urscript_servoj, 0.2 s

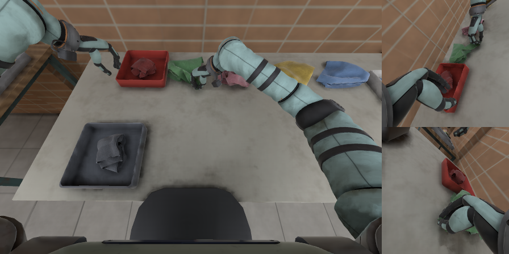R joints 73 37 -46 86 90 -77 18, 599 -30 31, 1 0 -100, 53 85 0, 0, tips 14 36 102, 18 48 104, 3 49 104. L joints 62 74 -27 108 105 -87 41, 560 260 155, 0 0 -100, -87 50 0, 22, tips 13 -22 105, 18 -56 105, 4 -56 106. Torso joints 155. Base. Head 0 49. Camera 194 1 446, 46 0 -89, 0 -100 0
servoj([1.2679, 0.6433, -0.8089, 1.5071, 1.5640, -1.3425, 0.3140]) # right
rq_move(255) # right
set_thumb([0.014, 0.036, 0.102]) # right
set_index([0.018, 0.048, 0.104]) # right
set_middle([0.003, 0.049, 0.104]) # right
servoj([1.0880, 1.2995, -0.4764, 1.8930, 1.8364, -1.5234, 0.7096]) # left
rq_move(186) # left
set_thumb([0.013, -0.022, 0.105]) # left
set_index([0.018, -0.056, 0.105]) # left
set_middle([0.004, -0.056, 0.106]) # left
set_torso([0.155])
set_base([0.000, 0.000, 0.0000])
set_head([0.0003, 0.8493])

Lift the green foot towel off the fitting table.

servoj([1.2785, 0.6544, -0.7851, 1.5374, 1.5882, -1.3899, 0.3491]) # right
set_thumb([0.015, 0.045, 0.099]) # right
set_index([0.017, 0.041, 0.102]) # right
set_middle([0.004, 0.046, 0.103]) # right
rq_move(184) # left
set_index([0.017, -0.056, 0.105]) # left
set_middle([0.003, -0.057, 0.105]) # left
set_base([0.000, 0.000, 0.0001])
